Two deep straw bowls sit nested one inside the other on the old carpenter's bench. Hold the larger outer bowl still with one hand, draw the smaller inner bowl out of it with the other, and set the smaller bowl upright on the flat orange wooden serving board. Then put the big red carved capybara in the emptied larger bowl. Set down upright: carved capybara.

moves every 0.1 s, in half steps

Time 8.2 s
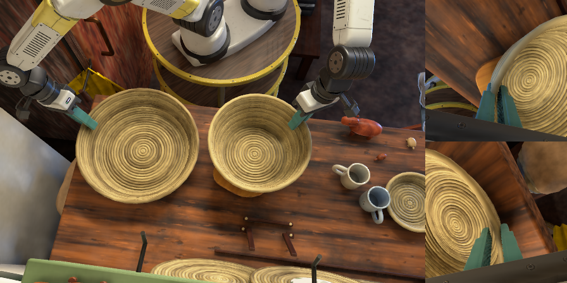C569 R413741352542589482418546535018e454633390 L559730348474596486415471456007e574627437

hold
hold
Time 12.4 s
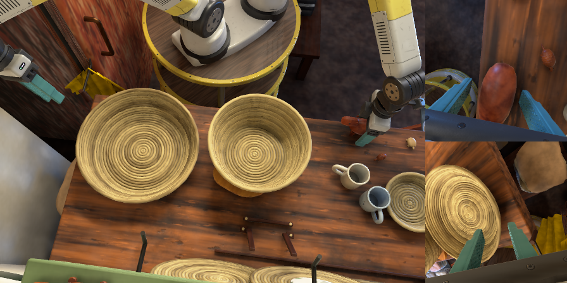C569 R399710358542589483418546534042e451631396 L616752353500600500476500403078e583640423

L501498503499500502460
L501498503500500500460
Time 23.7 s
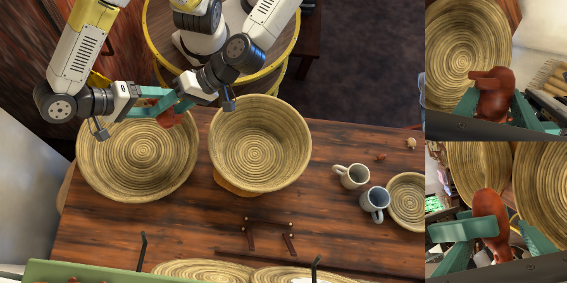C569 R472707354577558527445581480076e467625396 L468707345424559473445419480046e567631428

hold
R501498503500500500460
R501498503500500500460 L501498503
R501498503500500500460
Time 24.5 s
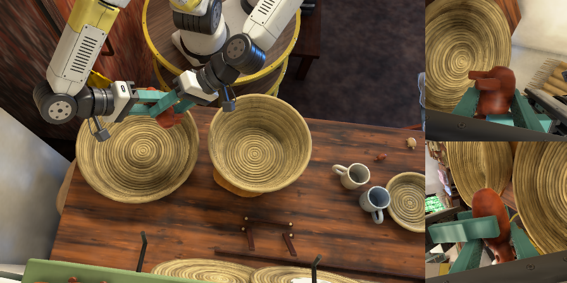C569 R472706354577558528446582481044e467625396 L468707345423558472446418480046e568631428

R500500504499500502490
R500500504499500502490
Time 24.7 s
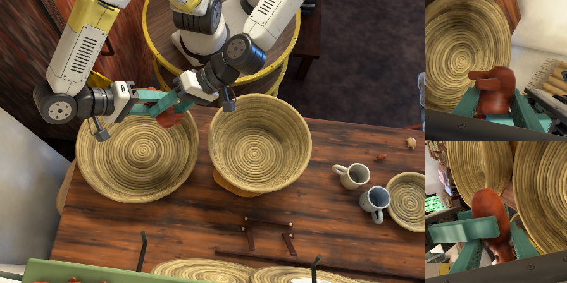C569 R472706354577558528446582481044e467625396 L468707345423558472446418481046e568631428

hold
hold
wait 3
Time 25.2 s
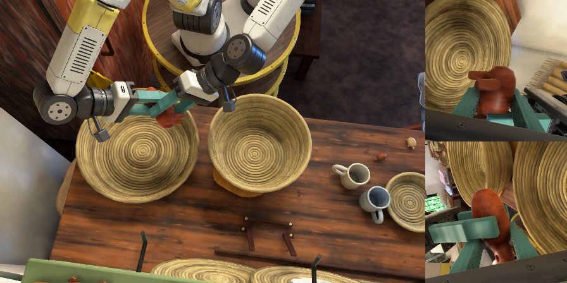C569 R472706354577557528446582481043e467625396 L468707345423558472446418481046e568631428

L501500503501498498530
hold
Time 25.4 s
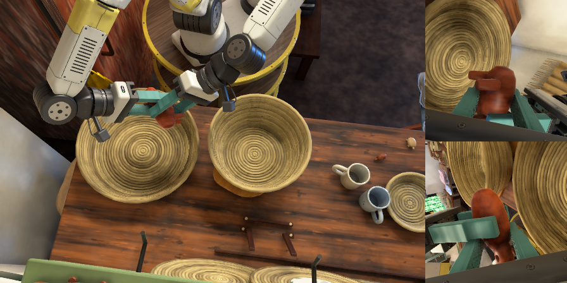C569 R472707354577557528446582481043e467625396 L468707345423558472446418480046e568631428

hold
hold
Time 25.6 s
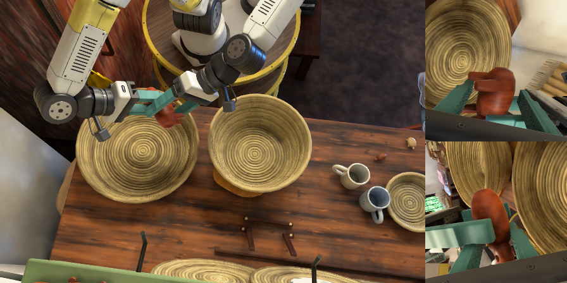C569 R472707354576558528445581481043e467625396 L468707344423558472446419480076e568631428

L500498504
hold
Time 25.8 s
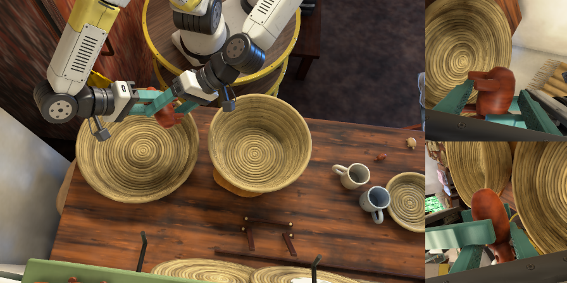C569 R472707354576558528445581481043e467625396 L468707345424558472445419480076e568631428

L514488508
L537472516
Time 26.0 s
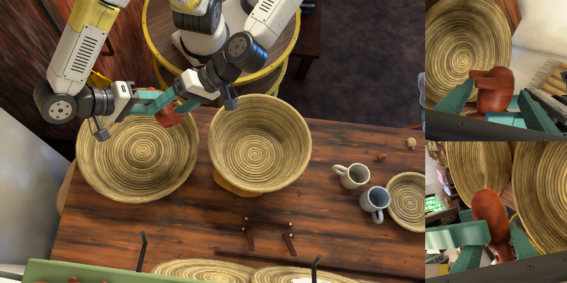C569 R472707354576558528445581481043e467625396 L470705345424558472445419480076e568630429

R491498500498500503500 L558458523
R475498491496500511500 L567450528
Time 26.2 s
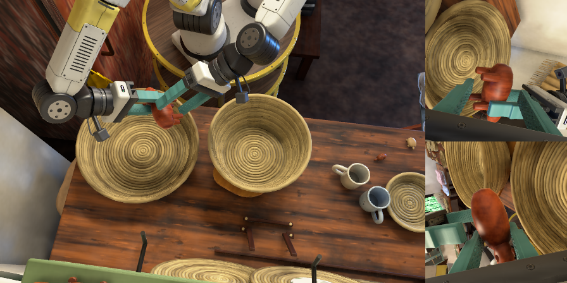C569 R471707353575560527443580480043e467625396 L477700348424558472445419480076e571627435

R462504486494500519500 L572454531
R457514483491500527500 L580464534
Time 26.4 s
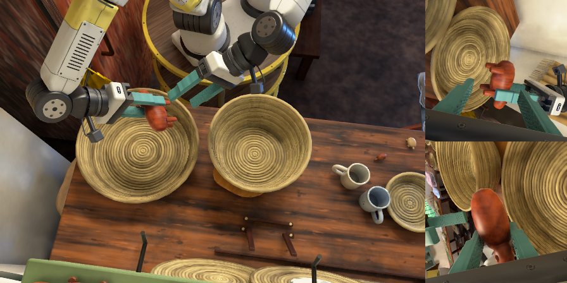C569 R466708351570567526437574478043e467625396 L485696351424558472445419480076e573625442

R455518482490500534500 L584474534
R455520482490500534500 L586482535500502500500
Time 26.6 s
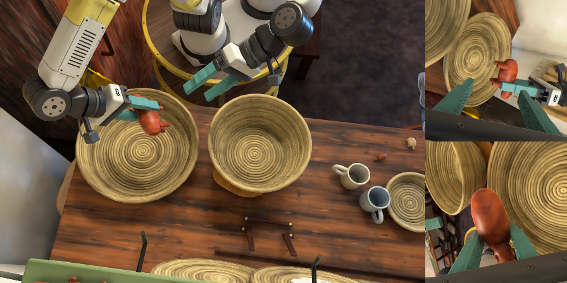C569 R461710348560576523428565476043e468624397 L495693354424558472445419480076e576622449

R459526484489500533500 L586490535
R462534486489500533500 L583492533
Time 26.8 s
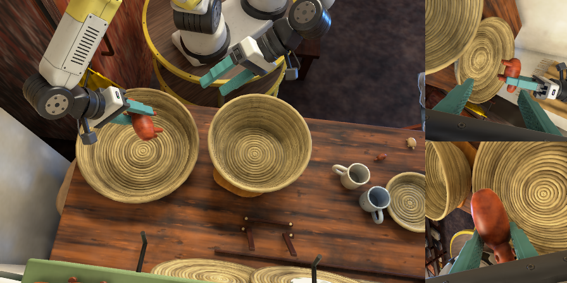C569 R457714346551584520421555473043e469623399 L504692357424558472445419480076e577621455

R468540487490500534500 L570492530
R474544490490500534500 L555496524
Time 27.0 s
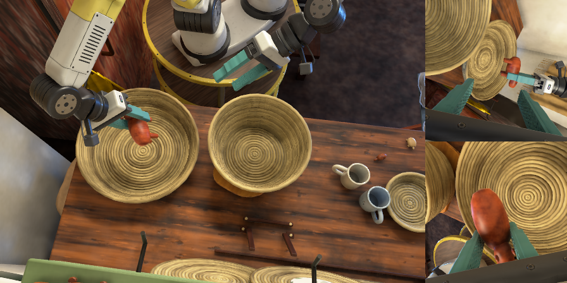C569 R453718345540590518414543472043e470622400 L511691360424558472445419480076e578620460

R479546493488500534500 L535498515
R481546496488500534500 L516498509
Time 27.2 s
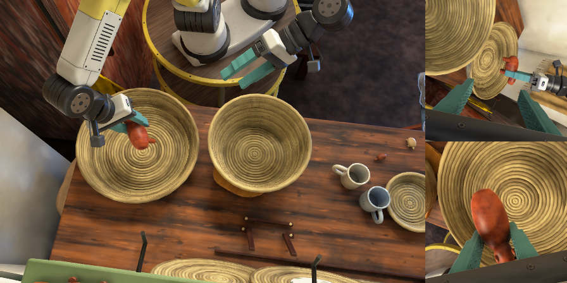C569 R451724344528595513410531470043e472621402 L514691361424558472445419480076e578620462

R483544497490500534500
R486546497490500534500
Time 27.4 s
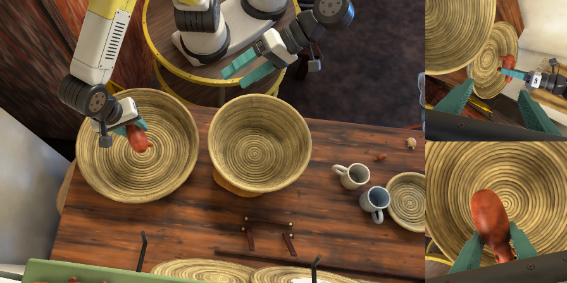C569 R449729343515598510406518470043e473620405 L515691361424558472445419480076e578619462

R488546498490500534500
R489544499489500533500
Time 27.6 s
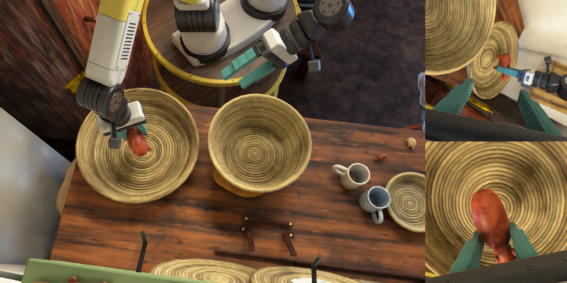C569 R448735343503600507405505469043e474619406 L515691361424558472445419480076e578620462

R491542500489500533500
R493538501490500531500
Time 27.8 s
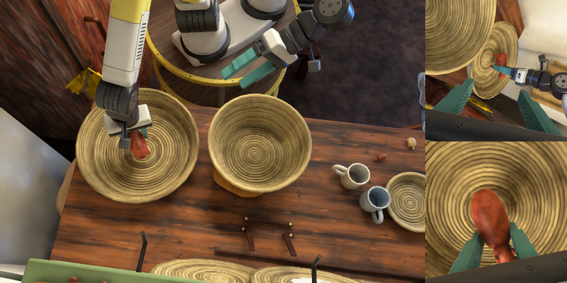C569 R447740342491600503405492469043e475619407 L514691361424558472445419480076e578620462

R495528502493500521500
R497512501497500510500
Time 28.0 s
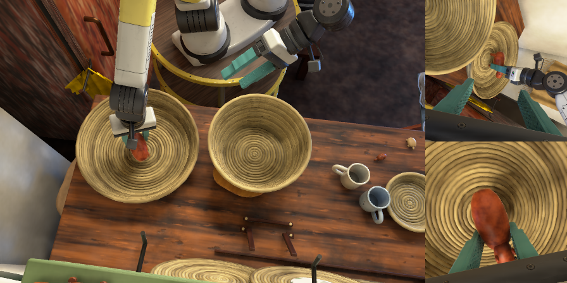C569 R446743342484599501406485469043e476619407 L515691361424558472445419480076e578620462

hold
hold
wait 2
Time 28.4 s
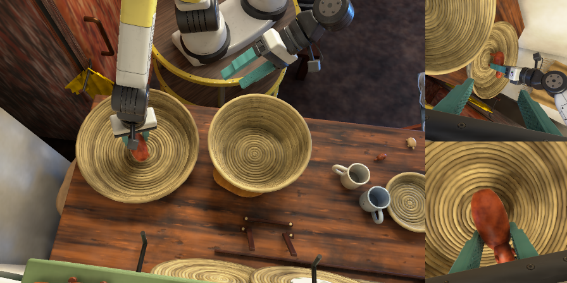C569 R446743342484599501406485470043e476619407 L514691361424558472445419480076e578619462

R500508504
R500520504
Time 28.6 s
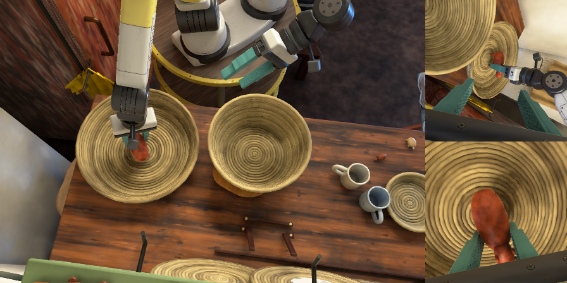C569 R446744342484599501406485470043e476619406 L514691361424558472445419480076e578619462

R501522503
R501516503
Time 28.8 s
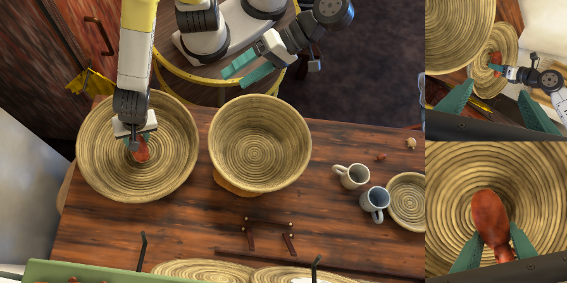C569 R446746342484599501406485470043e476620404 L514691361424558472445419480076e578619462

R501508503
hold
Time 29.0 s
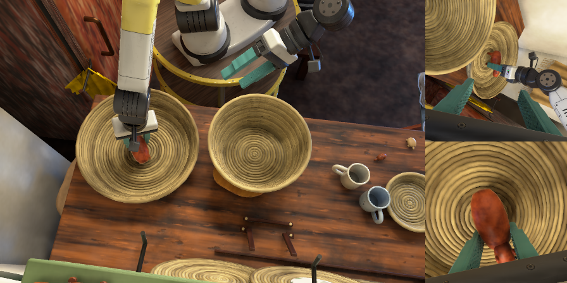C569 R446747342484599500406484470043e476620404 L514691361424558472445419480076e578619462

hold
R503500504503498499533
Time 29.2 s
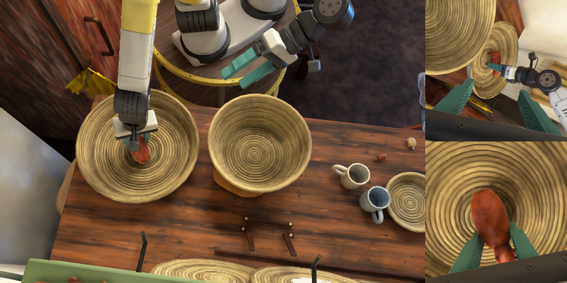C569 R446747342484599500406484470043e476620404 L514691361424558472445419480076e578620462

hold
hold
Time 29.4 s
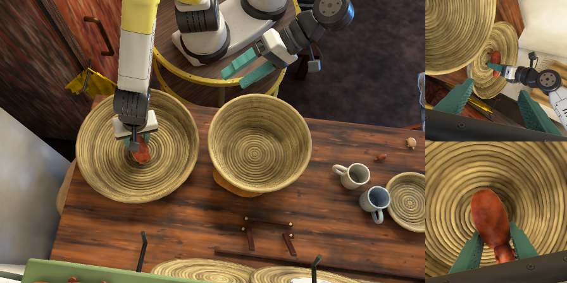C569 R446747342484599500406485469043e476620404 L514691361424558472445419480076e578620462

hold
hold
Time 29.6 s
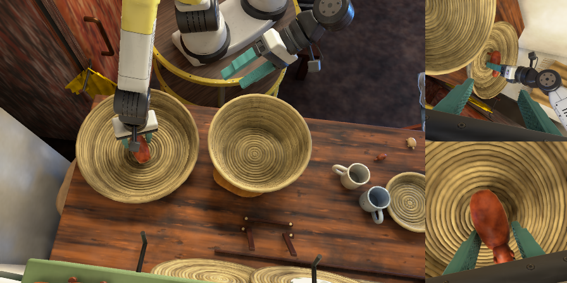C569 R446747342484599501406485469065e476620404 L514691361424558472445419480076e578620462

hold
R498498503500500500500
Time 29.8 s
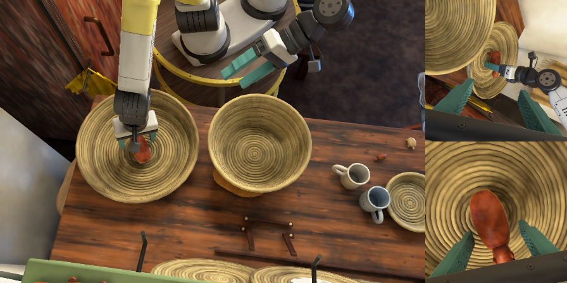C569 R446747342484599501406485469076e476620403 L514691361424558472445419480076e578620462

hold
R501492503
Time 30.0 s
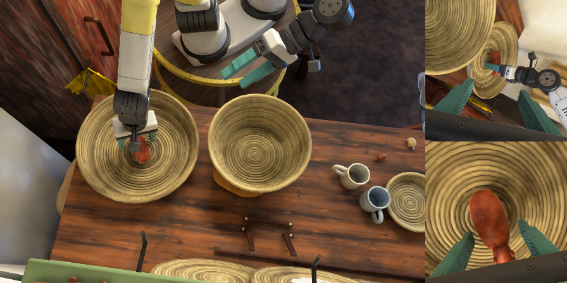C569 R446747342484599501406485469076e476620403 L514691361424558472445419480076e578619462

R508466502
R512436502
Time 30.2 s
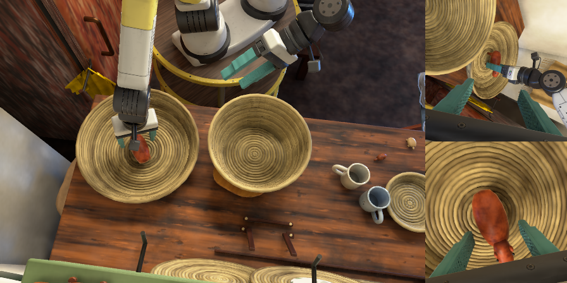C569 R447743342484599501406485469076e476619406 L514691361424558472445419480076e578619462

R514412503
R512398502
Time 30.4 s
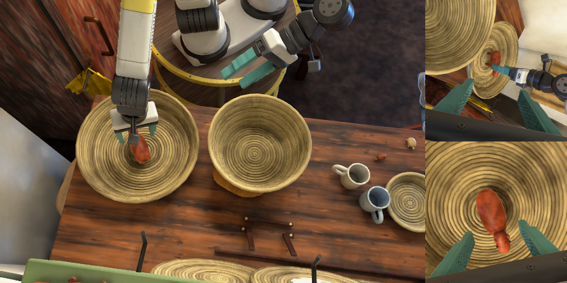C569 R449732342484599500406485469076e476618412 L514691361424558472445419480076e578619462

R510396503
R505402503
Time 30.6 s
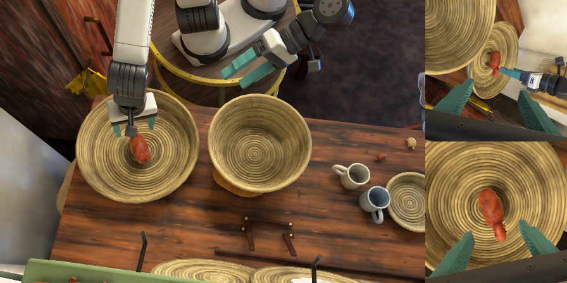C569 R449721342484599500406485469076e476616419 L514691361424558472445419480076e578620462

R503418502
R501438503
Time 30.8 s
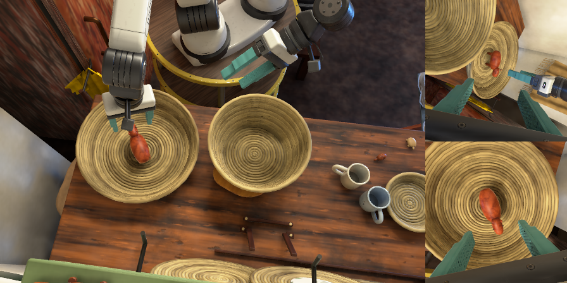C569 R450713342484599500406485469076e476616423 L514691361424558472445419480076e578620462

R501468503
R501490503
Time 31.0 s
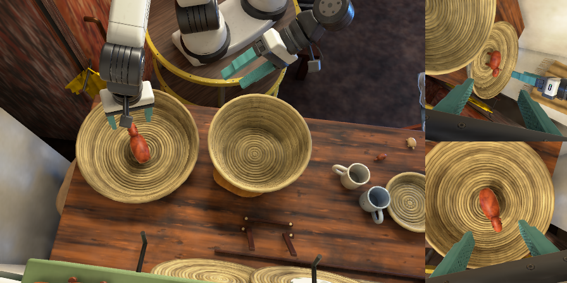C569 R450710342484599501406485469076e476616424 L515691361424558472445419480076e578620462

hold
hold
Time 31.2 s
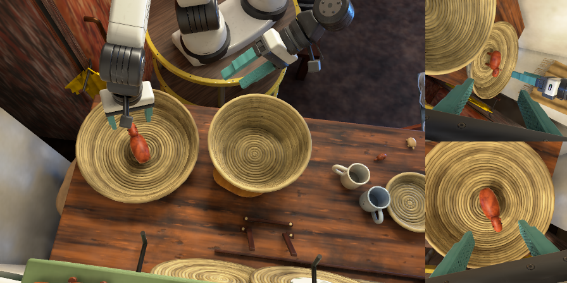C569 R450710342484599501406485469076e476616424 L515691361424558472445419480076e578620462

hold
hold
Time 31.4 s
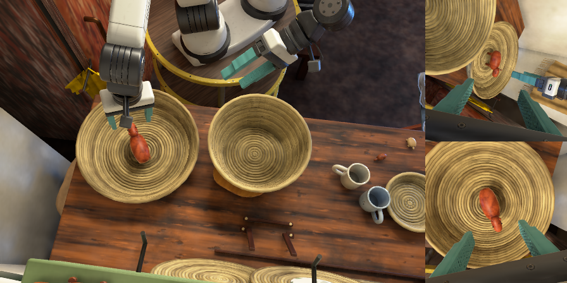C569 R450710342484599501406485469076e476616424 L514691361424558472445419480076e578620462

hold
hold
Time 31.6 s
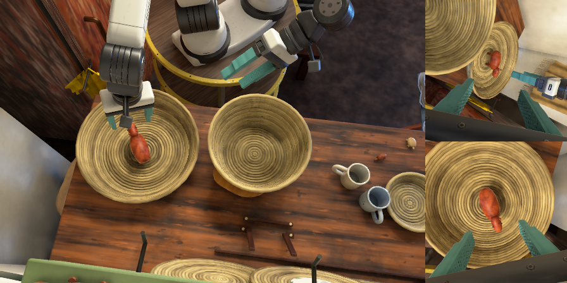C569 R450710342484599501406485469076e476616424 L514691361424558472445419480076e578620462

hold
hold
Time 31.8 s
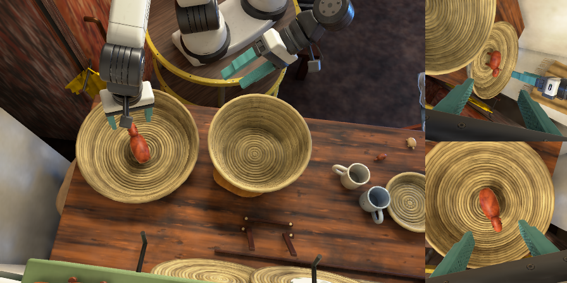C569 R450710342484599501406485469076e476616424 L514691361424558472445419480076e578620462

done
